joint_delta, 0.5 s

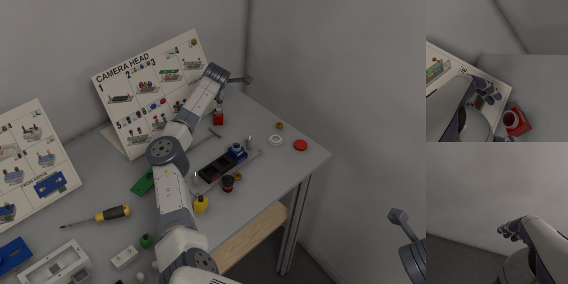R joints 117 13 -83 93 -100 96 -101, 519 42 274, 0 0 -100, 100 0 0, 96, tips 15 -12 123, 21 106 124, 4 106 125, -13 107 122, -28 104 102. L joints 49 87 -34 43 58 -67 32, 352 902 90, 0 0 -100, -26 -97 0, 58, tips 15 -10 125, 24 -83 126, 6 -84 125, -10 -40 66, -21 -39 59. Torso joints 606. Base. Camera -17 -206 1097, 21 67 -72, 95 -30 0

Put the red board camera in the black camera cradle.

R500500500501500500500500 L426499468494559567536499t500500500m500499500r500500500l500500500 B500500500
